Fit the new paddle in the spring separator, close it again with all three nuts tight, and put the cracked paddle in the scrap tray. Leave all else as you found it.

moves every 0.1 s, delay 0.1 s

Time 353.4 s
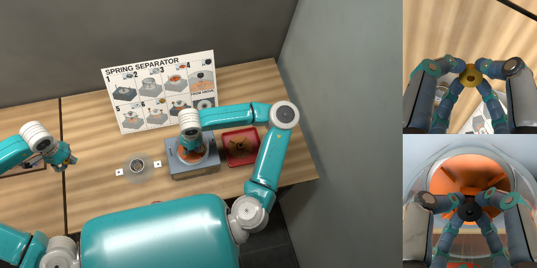C567 R488779357500600499579500438020t500483622i517500622m500516622r484500622e560728361 L381760338500600500401500517020t500517622i515500622m500483622r482500622e334697283

R500498500501510500500 Li480496488m502523486r521496488
R500498500501509500500i472501481m499472481r529501481 Li480496488m502523486r521496488
R500498500500509500500i472501481m499472481r529501481 Li480496488m502523486r521496489
R500498500500509500500i472501481m499472481r529501481 Li480496488m502523486r521496489
R500498500500509500500i472501481m499472481r529501481 Li480496488m502523486r521496489
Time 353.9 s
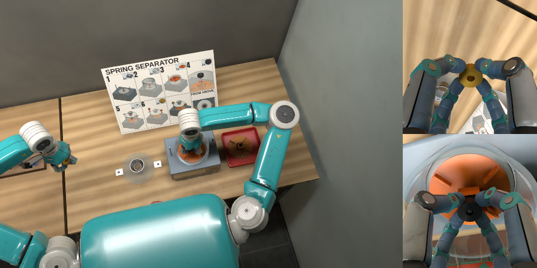C567 R488779357499600499567500425020t500483622i517500622m500516622r484500622e560727360 L381760338500600500401500517020t500517622i515500622m500483622r482500622e334697283

R500498500501508500500i472501481m499472481r529501481 Li480496488m502523486r521496489
R500498500501509500500i472501481m499472481r529501481 Li480496489m502523487r521496489
R500498500500509500500i472501481m499472481r529501481 Li480496489m502523487r521496489
R500498500500509500500i472501481m499472481r529501481 Lt500483490i480496488m502523486r521496488
R500499499500499500500i472501481m499472481r529501481 Li480496488m502523486r521496489
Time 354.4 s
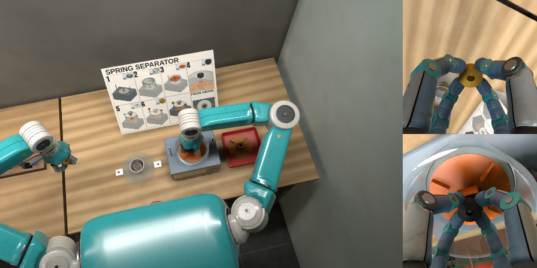C567 R488779357499600500554500416020t500483622i517500622m500516622r484500622e560727360 L381760338500600500401500517020t500517622i515500622m500483622r482500622e334697283

Ri472501481m499472481r529501481 Li480496488m502523487r521496489
Ri472501481m499472481r529501481 Li480496488m502522487r521496489
Ri472501481m499472481r529501481 Li480496488m502522487r521496489
Ri472501481m498472481r528501481 Li480496488m502523487r521496489
Ri472501481m498472481r528501481 Li480496488m502523487r521496489
Ri472501481m498472481r528501481 Li480496488m502523487r521496489
Ri472502481m498472481r528502481 Li480496488m502523487r521496489
Ri472502481m498472481r528502481 Li480496488m502523486r521496489
Ri472502481m498472481r528502481 Li480496488m502523486r521496489
Ri472502481m498472481r528502482 Li480496488m502523486r521496489
R500499499500502500500i472502481m498472482r528502482 Li480496488m502523486r521496489
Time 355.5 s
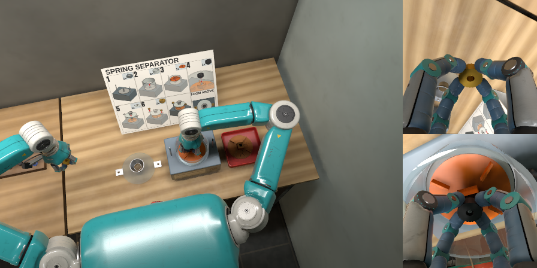C567 R488779357499600500556500417020t500483622i517500622m500516622r484500622e560727360 L381760338500600500401500517020t500516622i515500622m500483622r482500622e334697283

R500499499500505500500i472502481m498472482r528502482 Li480496488m502523486r521496489
R500498499500506500500i471502480m498472481r528502481 Li480496488m502523486r521496489
R500498499501506500500i471502481m498472481r528502482 Li480496488m502523486r521496489
R500498499501506500500i471502480m498472481r528502481 Li480496488m502523486r521496489
R500498499500506500500i471502480m498472481r528502481 Li480496488m502523486r521496489
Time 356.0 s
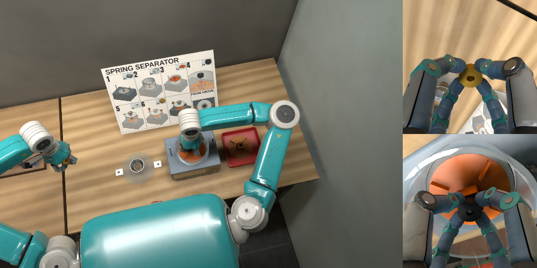C567 R488779357499600500549501413020t500483622i517500622m500516622r484500622e560727360 L381760338500600500401500517020t500516622i515500622m500483622r482500622e334697283

R500499499500505500500i471502480m498472481r528502481 Li480496488m502523486r521496489
R500499499500504500500i471502480m498472481r528502481 Li480496488m502523486r521496489
R500499499500503500500i471502481m498472481r528502482 Li480496488m502523486r521496489
R500499500500503500500i471502481m498472481r528502482 Li480496488m502523486r521496489
R500499500500503500500i471502481m498472481r528502482 Li480496488m502523486r521496489
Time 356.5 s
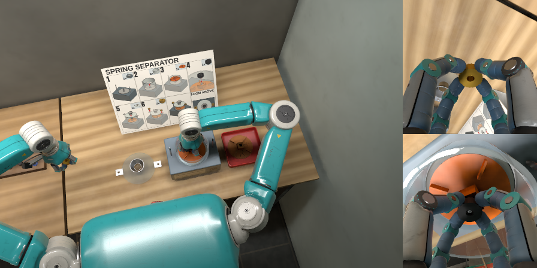C567 R488779357499600500544500410020t500483622i517500622m500516622r484500622e560727360 L381760338500600500401500517020t500516622i515500622m500483622r482500622e334697283

R500499499500503500500i471502480m498472481r528502482 Li480496488m502523486r521496489
R500499499500503500500i471502480m498472481r528502482 Li480496488m502523486r521496489
Ri471502480m498472481r528502482 Li480496488m502523486r521496489
R500499500500503500500i471502480m498472481r528502482 Li480496488m502523486r521496489
Ri471502480m498472481r528502481 Li480496488m502523486r521496489
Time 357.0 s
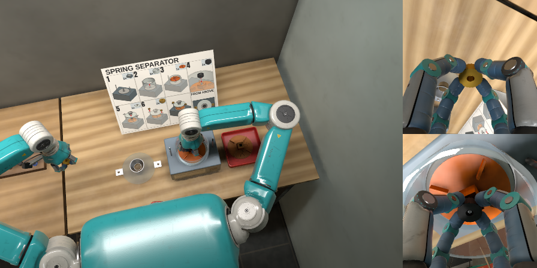C567 R488779357499600500540500409020t500483622i517500622m500516622r484500623e560727360 L381760338500600500401500517020t500516622i515500622m500483622r482500622e334697283

R500499499501503500500i472502481m498472481r528502482 Li480496488m502523486r521496489
R500499499501503500500i472502481m498472481r528502482 Li480496488m502523486r521496489
R500498499500504500500i471502480m498472481r528502481 Li480496488m502523486r521496489
R500498500500506500500i471502480m498472481r528503481 Li480496488m502523486r521496489
R500499499500507500500i471502480m498472481r528503481 Li480496488m502523486r521496489
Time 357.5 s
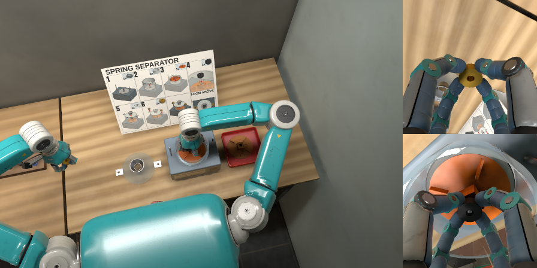C567 R488779357499600500535500406020t500483622i517500622m500516622r484500622e560727360 L381760338500600500401500517020t500516622i515500622m500483622r482500622e334697283

R500498499500507500500i472503480m498472481r528503481 Li480496488m502523486r521496489
R500498499500505500500i471503480m498472481r528503481 Li480496488m502523486r521496489
R500498499500504500500i471503480m498472481r528503481 Li480496488m502523486r521496489
R500498499500503500500i472503481m498472481r528503482 Li480496488m502523486r521496489
R500498499500503500500i472503481m498472481r528503482 Lt500484491i480496488m502523486r521496489
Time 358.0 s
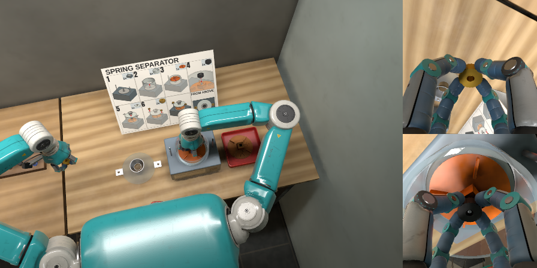C567 R488779357499600500528500404020t500483622i517500622m500516622r484500622e560726360 L381760338500600500401500517020t500516622i515500622m500483622r482500622e334697283

R500498499500503500500i472503481m498472481r528503482 Li480496488m502523486r521496489
R500498499500503500500i472503481m498472481r528503482 Li480496488m502524486r521496489
R500498499500504500500i472503481m498472481r528503482 Li480496488m502524486r521496489
R500498499500506500500i472503481m498472481r528503482 Li480496488m502523486r521496489
R500498499500507500500i472503481m498472481r528503482 Li480496488m502523486r521496489
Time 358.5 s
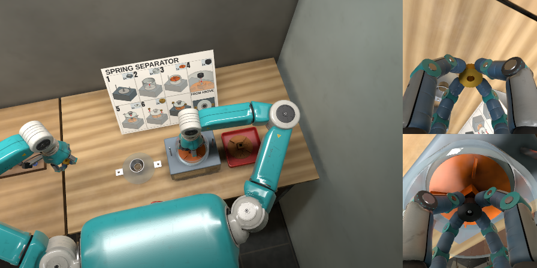C567 R488779357499600500522500403020t500483622i517500622m500516622r484500623e560726360 L381760338500600500401500517020t500517622i515500622m500483622r482500622e334697283

R500498499500506500500i472503481m498472481r528503482 Li480496488m502523486r521496489
R500498499500504500500i472503481m498472481r528503482 Li480496488m502524486r521496489
Ri472503481m498472481r528503482 Li480496488m502524486r521496489
Ri472503481m498472481r528503482 Li480496488m502523486r521496489
Ri472503481m498472481r528503482 Li480496488m502523486r521496489
Rt500517490i476502485m498476485r524502486 Li480496488m502523486r521496489
Rt500507497i490501496m499490496r510501496 Li480496488m502524486r521496489
Rt500499500i501500500m500501500r499500500 Li480496488m502524486r521496489
Rt500498500i502500500m500502500r498500500 Li480496488m502523486r521496489
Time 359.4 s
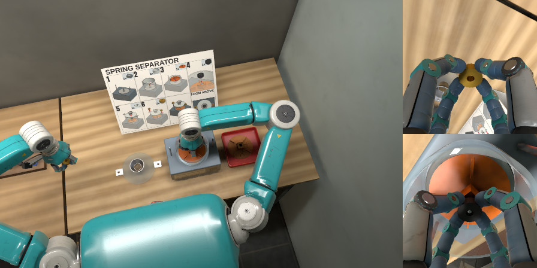C567 R488779357499600500517500402021t500482623i518500622m500517623r483500623e560726360 L381760338500600500401500517020t500517622i515500622m500483622r482500622e334697283

Rt500497500i502500500m500503500r497500500 Li480496488m502523486r521496489
Rt500497500i503500500m500503500r496500500 Li480496488m502523486r521496489
Rt500496500i504500500m500505500r494500500 Li480496488m502524486r521496489
Ri504500500 Li480496488m502524486r521496489
Rm500504500r497500500 Li480496488m502523486r521496489
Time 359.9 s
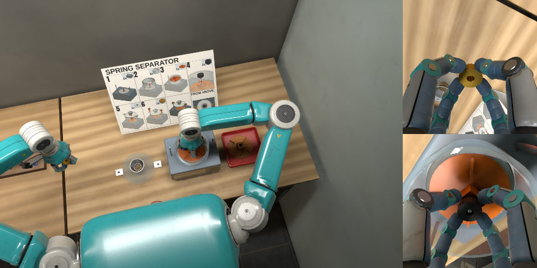C567 R488779357499600500517500401031t500477623i522500623m500522623r478500623e560726360 L381760338500600500401500517020t500517622i515500622m500483622r482500622e334697283

Rt500499500 Li480496488m502523486r521496489
Li480496488m502523486r521496489
Li480496488m502524486r521496489
Li480496488m502524486r520496489
Li480496488m502523486r520496489
Li480496488m502523486r521496489
Rt500502500i498500500m500498500r503500500 Li480496488m502523486r521496489
Rt500511500i489500500m500489500r512500500 Li480496488m502524486r521496489
Li480496488m502524486r520496489
Rt500503500i497500500m500497500r504500499 Li480496488m502523486r520496489
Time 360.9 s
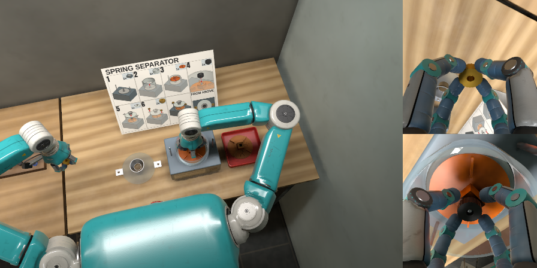C567 R488779357499600500517500401030t500479623i522500623m500522623r478500623e560726360 L381760338500600500401500517020t500517622i515500622m500483622r482500622e334697283

Rt500507495i489500494m500490494r511500493 Li480496488m502523486r521496489
Rt500515490i478500485m500479486r522500485 Li480496488m502524486r521496489
Rt500521487i471500480m500472481r529500480 Li480496488m502524486r520495489
Rt500519488m500474483 Li480496488m502524486r520495489
Ri473500483r527500482 Li480496488m502523486r520496489
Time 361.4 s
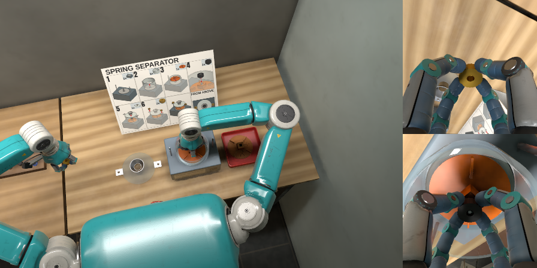C567 R488779357499600500517500401020t500483622i517500622m500517621r484500622e560726360 L381760338500600500401500517020t500517622i515500622m500483622r482500622e334697283

Rm500475484 Li480496488m502523486r521496489
Li480496488m502524486r521495489
Li480496488m502524486r520495489
Li480496488m502524486r520495489
Li480496488m502523486r520495489
Li480496488m502523486r520495489
Li480496488m502524486r520495489
Li480496488m502524486r520495489
Li480496488m502524486r520495489
Li480496488m502523486r520495489
Li480496488m502523486r520495489
Li480496488m502524486r520495489
R500497498501502500500 Li480496488m502524486r520495489
R500497498501506500500 Li480496488m502524486r520495489
R500497499500509500500i473499482r527499482 Li480496488m502523486r520495489
R501497499500510500500 Li480496488m502523486r520495489
R501497499500510500500 Li480496488m502524486r520495489
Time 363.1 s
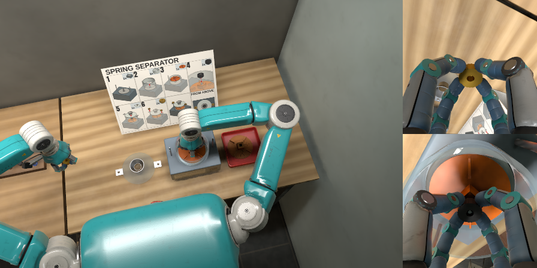C567 R488779357499600500507500400020t500483622i517500622m500517621r483500622e560726360 L381760338500600500401500517020t500517622i515500622m500483622r482500622e334697283

R500497499500510500500 Li480496488m502524486r520495489
R500497499500509500500 Li480496488m502524486r520495489
Li480496488m502523486r520495489
Ri473499482r527499482 Li480496488m502523486r520495489
Ri473499482r527499482 Li480496488m502524486r520495489
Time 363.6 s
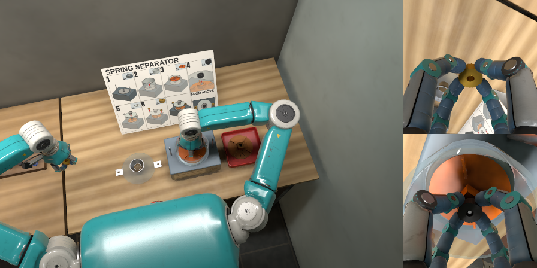C567 R488779357500600500497500400020t500483622i517500622m500517622r483500622e560726360 L381760338500600500401500517020t500517622i515500622m500483622r482500622e334697283

Ri473499482r527499482 Li480496488m502524486r520495489
Rt500511495i484499492m500485493r516499492 Li480496488m502524486r520495489
Rt500501500i498500500m500498500r502500500 Li480496488m502524486r520495489
Rt500499500i501500500m500501500r499500500 Li480496488m502524486r520495489
R501497499t500498500i502500500m500502500r498500500 Li480496488m502524486r520495489
R501498499t500497499i503500499m500503499r497500499 Li480496488m502524486r520495489
Li480496488m502524486r520495489
Li480496488m502524486r520495489
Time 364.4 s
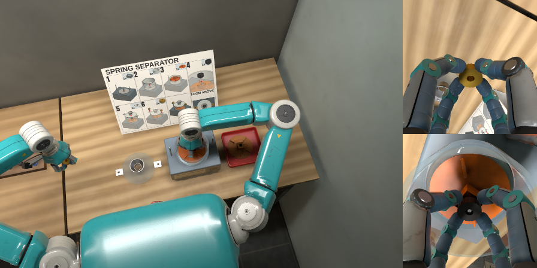C567 R488779357499600500496500400028t500479622i521500622m500520622r480500622e560725360 L381760338500600500401500517020t500517622i515500622m500483622r482500622e334697283

Rt500499500i502500500m500502500r497500500 Li480496488m502524486r520495489
Rt500498501i502500501m500503501r497500501 Li480496488m502524486r520495489
Ri502500501m500503501r497500501 Li480496488m502524486r520495489
Rt500498501i502500501 Li480496488m502524486r520495489
Rm500502501 Li480496488m502524486r520495489
Rr499500500 Li480496488m502524486r520495489
Rr499500500 Li480496488m502524486r520495489
Rt500499500 Li480496488m502524486r520495489
R500500499 Li480496488m502524486r520495489
Li480496488m502524486r520495489
Li480496488m502524486r520495489
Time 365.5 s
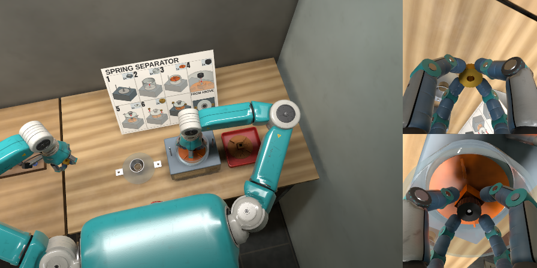C567 R488779357500600500496500400036t500475623i524500623m500524623r476500623e560726360 L381760338500600500401500517020t500517622i515500622m500483622r482500622e334697283

Li480496488m502524486r520495489
Li480496488m502524486r520495489
R500498500 Li480496488m502524486r520495489
R500492499 Li480496488m502524486r520495489
R500485498 Li480496488m502524486r520495489
R501482499 Li480496488m502524486r520495489
R501482500 Li480496488m502524486r520495489
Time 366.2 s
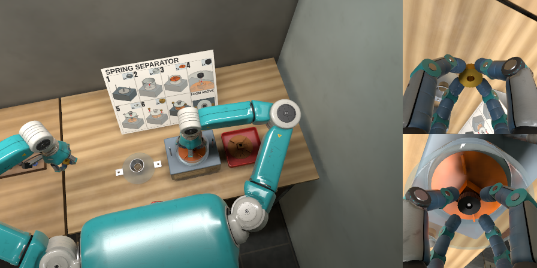C567 R488774357500600500496500400036t500475623i524500623m500524623r476500623e560723360 L381760338500600500401500517020t500517622i515500622m500483622r482500622e334697283

R500481500 Li480496488m502524486r520495489
R500482500 Li480496488m502524486r520495489
R501488500 Li480496488m502524486r520495489
Li480496488m502524486r520495489
R500498499 Li480496488m502524486r520495489
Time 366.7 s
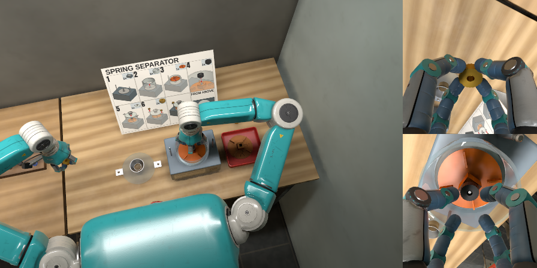C567 R488768357499600500496500400036t500475623i524500623m500524623r476500623e560720359 L381760338500600500401500517020t500517622i515500622m500483622r482500622e334697283

Li480496488m502524486r520495489
Rt500497500i504500500m500504500r496500500 Li480496488m502524486r520495489
R500494499t500488500i513500500m500512500r488500500 Li480496488m502524486r520495489
R500489499t500485500i516500500m500516500r484500500 Li480496488m502524486r520495489
R498486499500498500500 Li480496488m502524486r520495489
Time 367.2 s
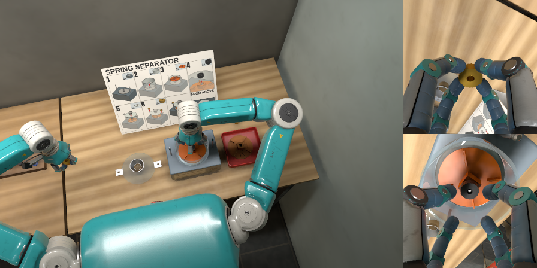C567 R488766357499600500496500400055t500465623i533500623m500533623r467500623e560719359 L381760338500600500401500517020t500517622i515500622m500483622r482500622e334697283

R495485498500495500500 Li480496488m502524486r520495489
R489485497500493500500r497500500 Li480496488m502524486r520495489
R484487496500492500500m500501500 Li480496488m502524486r520495489
R480492495500491500500 Li480496488m502524486r520495489
R477495495500491500500 Li480496488m502524486r520495489
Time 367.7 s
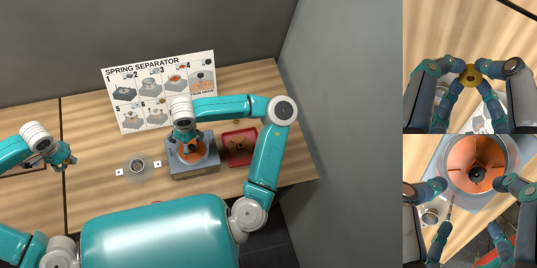C567 R481760356499600500509500400067t500460623i541500623m500541623r460500623e553716361 L381760338500600500401500517020t500517622i515500622m500483622r482500622e334697283

R475498495500490500500e475497505 Li480496488m502524486r520495489
R474499494500489500500 Li480496488m502524486r520495489
R473499493501489500500 Li480496488m502524486r520495489
R472499493501489500500 Li480496488m502524486r520495489
R470499493500488500500 Li480496488m502524486r520495489
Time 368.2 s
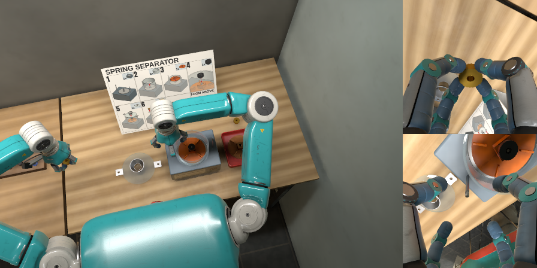C567 R467759353500600500528500404068t500460623i541500623m500541623r460500623e538715363 L381760338500600500401500517020t500517622i515500622m500483622r482500622e334697283

R469499492500487500500 Li480496488m502524486r520495489
R468499492500487501500 Li480496488m502524485r520495489
R468499493500487501500 Li480496488m502524485r520495489
R468500493500488500500 Li480496488m502524486r520495489
R468500492500487500500 Li480496488m502523486r520495489
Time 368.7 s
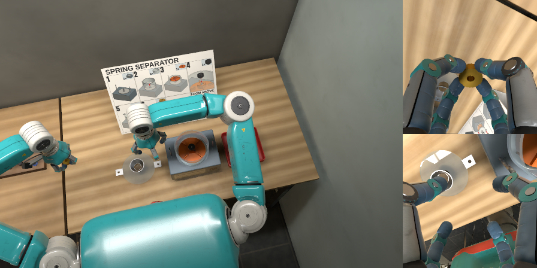C567 R449760350500600500550500413068t500460623i541500623m500541623r460500623e520716362 L381760338500600500401500517020t500517622i515500622m500483622r482500622e334697283

R469502492500487500500 Li480496488m502523486r520495489
R470506493501487501500 Li480496488m502524486r520495489
R475513494501487501500 Li480496488m502524486r520495489
R481521495500488500500 Li480496488m502524486r520495489
R489526497500488500500 Li480496488m502523486r520495489
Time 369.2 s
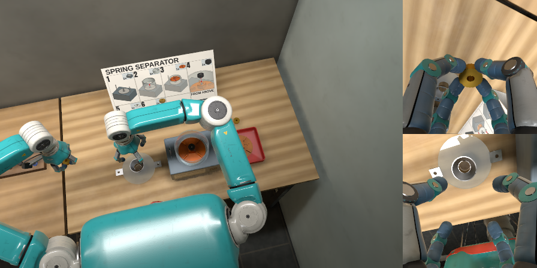C567 R436764347500600500568500427068t500460623i541500623m500541623r460500623e507718360 L381760338500600500401500517020t500517622i515500622m500483622r482500622e334697283

R495528498500488500500 Li480496488m502523486r520495489
R499528499500488501500 Li480496488m502524486r520495489
R501527499500489501500 Li480496488m502524486r520495489
R500525499500492500500 Li480496488m502524486r520495489
R499524499500495500500 Li480496488m502523486r520495489
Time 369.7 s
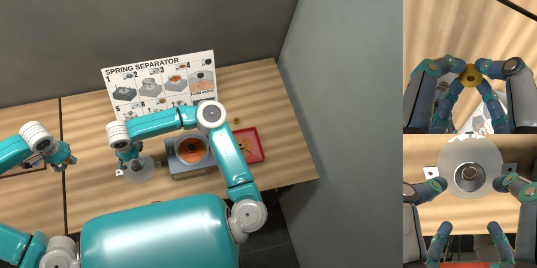C567 R433781346500600500582500443068t500460623i541500623m500541623r460500623e504728361 L381760338500600500401500517020t500517622i515500622m500483622r482500622e334697283

R499523498 Li480496488m502523486r520495489
R500521499 Li480496488m502524486r520495489
R500518499 Li480496488m502524486r520495489
R500516499 Li480496488m502524486r520495489
R500513499 Li480496488m502523486r520495489
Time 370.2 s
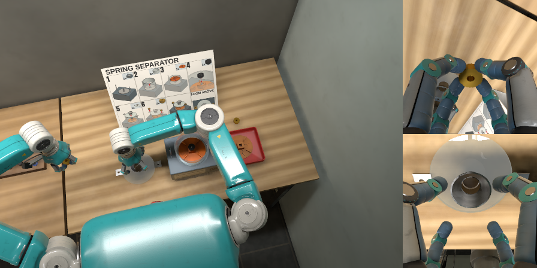C567 R433792346500600500583500445068t500460623i541500623m500541623r460500623e504734361 L381760338500600500401500517020t500517622i515500622m500483622r482500622e334697283

R501510500 Li480496488m502523486r520495489
R501505500 Li480496488m502524486r520495489
Li480496488m502524486r520495489
R500499499 Li480496488m502524486r520495489
Li480496488m502523486r520495489
Li480496488m502523486r520495489
R501501500 Li480496488m502524486r520495489
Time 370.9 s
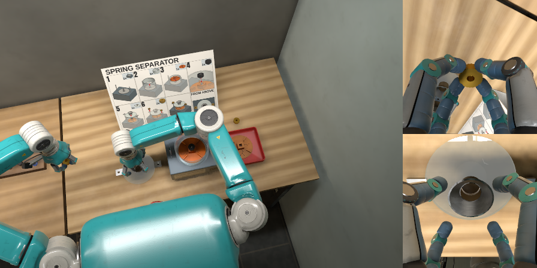C567 R433796346500600500583500445068t500460623i541500623m500541623r460500623e504737361 L381760338500600500401500517020t500517622i515500622m500483622r482500622e334697283

R501503500 Li480496488m502524486r520495489
R501504500 Li480496488m502524486r520495489
R500504500 Li480496488m502523486r520495489
R500504501 Li480496488m502523486r520495489
R500504500 Li480496488m502524486r520495489
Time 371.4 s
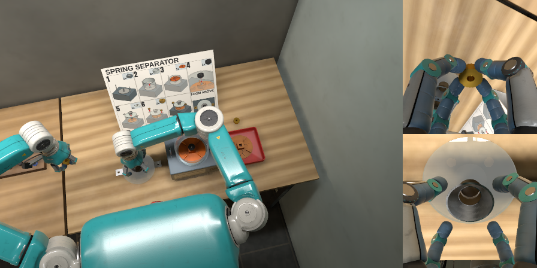C567 R433799347500600500583500445068t500460623i541500623m500541623r460500623e504738361 L381760338500600500401500517020t500517622i515500622m500483622r482500622e334697283

R501504500 Li480496488m502524485r520495489
R501505499 Li480496488m502524486r520495489
R500505499 Li480496488m502523486r520495489
R500504499 Li480496488m502523486r520495489
R500504499501499500500 Li480496488m502524486r520495489
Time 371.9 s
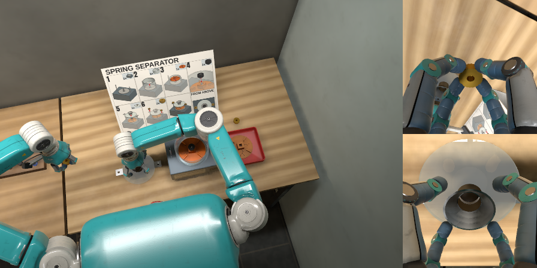C567 R433802347500600500583500445068t500460623i541500623m500541623r460500623e504740361 L381760338500600500401500517020t500517622i515500622m500483622r482500622e334697283

R500504499 Li480496488m502524485r520495489
R500505499500500500500 Li480496488m502524486r520495489
R500505500 Li480496488m502523486r520495489
R500504500 Li480496488m502523486r520495489
R500504499 Li480496488m502524486r520495489
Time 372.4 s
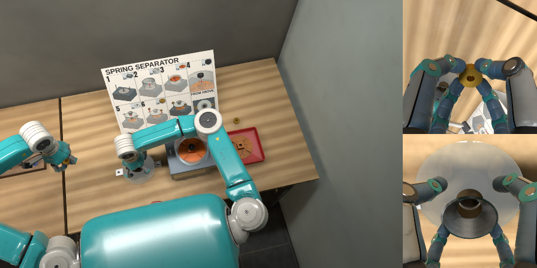C567 R433805347500600500584500445068t500460623i541500623m500541623r460500623e504741361 L381760338500600500401500517020t500517622i515500622m500483622r482500622e334697283

R500503499 Li480496488m502524485r520495489
Li480496488m502524486r520495489
Li480496488m502523486r520495489
Li480496488m502523486r520495489
Li480496488m502524486r520495489
Rt500506500i493500500m500493500r507500500 Li480496488m502524485r520495489
Rt500512500i488500500m500488500r512500500 Li480496488m502524486r520495489
Rt500512500i488500500m500488500r512500500 Li480496488m502523486r520496489
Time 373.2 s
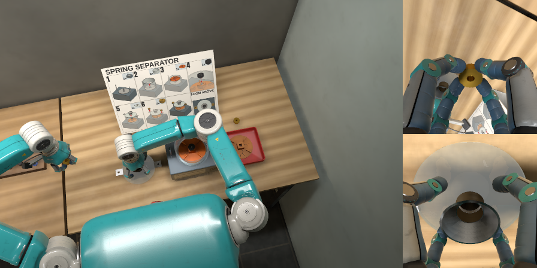C567 R433806347500600500584500445062t500462623i538500623m500538623r462500623e504742361 L381760338500600500401500517020t500517622i515500622m500483622r482500622e334697283

Rt500512500i488500500m500487500r512500500 Li480496488m502523486r520496489
Rt500512500i488500500m500487500r512500500 Li480496488m502524486r520496489
Rt500511500i488500500m500488500r512500500 Li480496488m502524485r520495489
Rt500504499i493500498m500493498r507500498 Li480496488m502524486r520496489
Rt500509495i487500493m500485492r514500493 Li480496488m502523486r520496489
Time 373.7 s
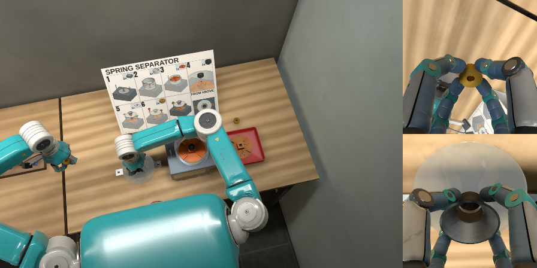C567 R433806347500600500584500445032t500478624i522500624m500523625r477500624e504742361 L381760338500600500401500517020t500517622i515500622m500483622r482500622e334697283

Rt500515491i479500488m500476486r523500487 Li480496488m502523486r520496489
Rr522500488 Li480496488m502524486r520496489
Rt500510496i486500494m500483492r516500493 Li480496488m502524485r520496489
Rt500509496 Li480496488m502524486r520496489
Li480496488m502523486r520496489
Li480496488m502523486r520496489
Li480496488m502524486r520496489
Li480496488m502524485r520496489
Li480496488m502524485r520496489
R500497499 Li480496488m502523486r520496489
R500492499 Li480496488m502523486r520496489
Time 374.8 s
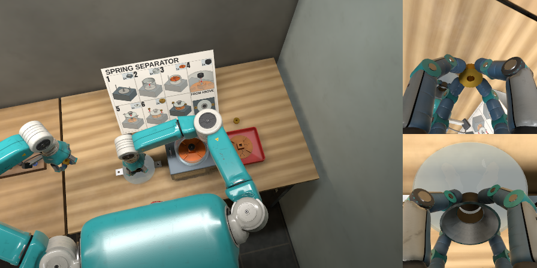C567 R433806347500600500584500445030t500479622i521500622m500522623r478500623e504742361 L381760338500600500401500517020t500517622i515500622m500483622r482500622e334697283

R500487499 Li480496488m502524486r520496489
R501484500 Li480496488m502524486r520496489
R501483499t500511495i485500493m499481491r518500491 Li480496488m502524486r520496489
R501480499t500512494i483500492m499479489r520500490 Li480496488m502523486r520496489
R500478499t500514493i480500490m499477487r522500488 Li480496488m502523486r520496489
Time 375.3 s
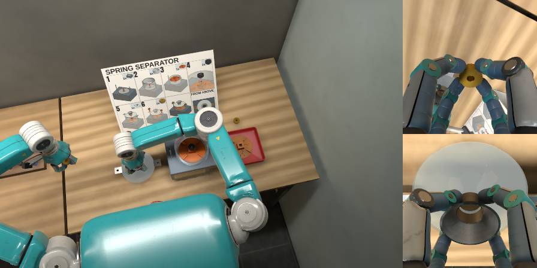C567 R433799347500600500584500445030t500479622i521500622m500522623r478500623e504738361 L381760338500600500401500517020t500517622i515500622m500483622r482500622e334697283

R500476498m499476487r523500488 Li480496488m502524486r520496489
R500475498t500514493m499476487 Li480496488m502524485r520496489
R501474499m499476487 Li480496488m502524486r520496489
R501473500 Li480496488m502523486r520496489
R500471499 Li480496488m502523486r520496489
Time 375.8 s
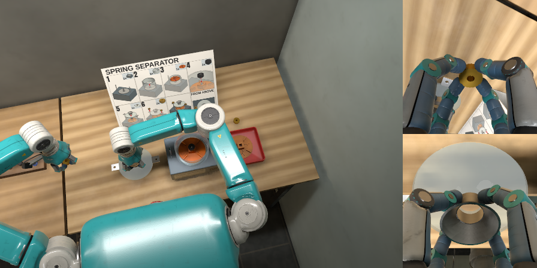C567 R433787347500600500584500445029t500480622i521500622m500522623r478500623e505730361 L381760338500600500401500517020t500517622i515500622m500483622r482500622e334697283

R500470499 Li480496488m502524486r520496489
R500469500 Li480496488m502524485r520496489
R500468501 Li480496488m502524486r520496489
R501468501 Li480496488m502523486r520496489
R504468500 Li480496488m502523486r520496489
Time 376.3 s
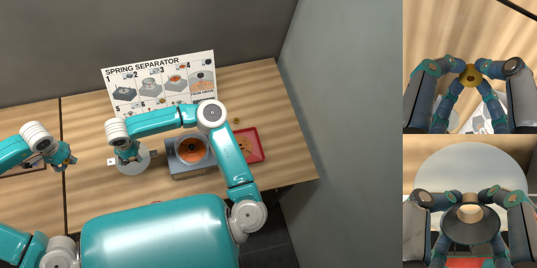C567 R433771347500600500584500445029t500480622i521500622m500522623r478500623e505722360 L381760338500600500401500517020t500517622i515500622m500483622r482500622e334697283

R511470500 Li480496488m502524486r520496489
R518473502 Li480496488m502524485r520496489
R525482503 Li480496488m502524486r520496489
R529489505 Li480496488m502523486r520496489
R531496506 Li480496488m502523486r520496489
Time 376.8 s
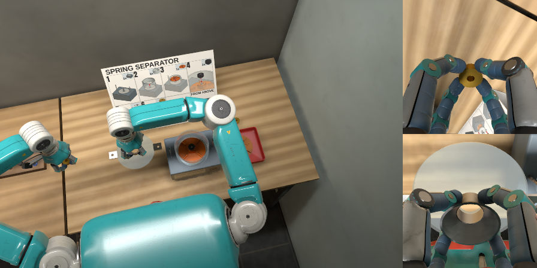C567 R441759348500600500584501445029t500480622i521500622m500522623r478500623e511716361 L381760338500600500401500517020t500517622i515500622m500483622r482500622e334697283

R531498505500499499500i480501490m499476487r523501488 Li480496488m502524486r520496489
R531498505i480501490m499476487r523501488 Li480496488m502524485r520496489
R531498505500500500500i480501490m499476487r523501488 Li480496488m502524486r520496489
R531499504i480501490m499476487r523501487 Li480496488m502523486r520496489
R530499504i480501490m499476487r523501487 Li480496488m502523486r520496489
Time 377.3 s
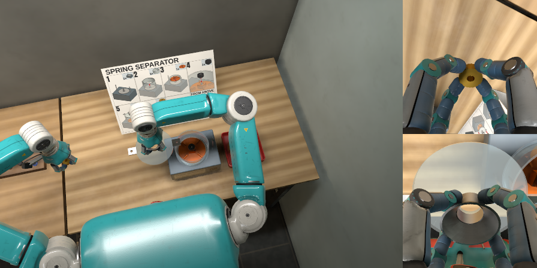C567 R457758351500600500584500446029t500480622i521500622m500522623r478500623e528717364 L381760338500600500401500517020t500517622i515500622m500483622r482500622e334697283

R528499504i480501490m499476487r523501487 Li480496488m502524486r520496489
R527498505i480501490m499476487r523501488 Li480496488m502524485r520496489
R526498505i480501490m499476487r523501488 Li480496488m502524486r520496489
R525498504i480501490m498476487r523501488 Li480496488m502523486r520496489
R524499504i480501490m498476487r523501488 Li480496488m502523486r520496489
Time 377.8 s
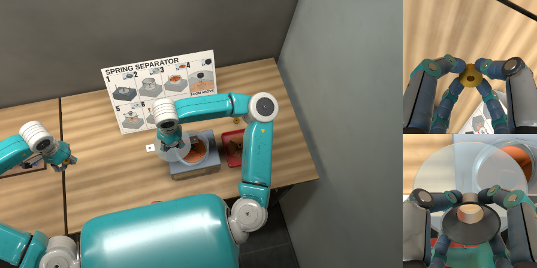C567 R474758354500600500584500446029t500480622i521500622m500522623r478500623e546719363 L381760338500600500401500517020t500517622i515500622m500483622r482500622e334697283

R523499504i480502490m498476487r523501488 Li480496488m502524486r520496489
R520500503i480502490m498476487r523502488 Li480496488m502524485r520496489
R518502502i480502490m498476487r523502488 Li480496488m502524486r520496489
R515504502i480502490m498476487r523502488 Li480496488m502523486r520496489
R511507501i480502490m498476487r523502488 Li480496488m502523486r520496489
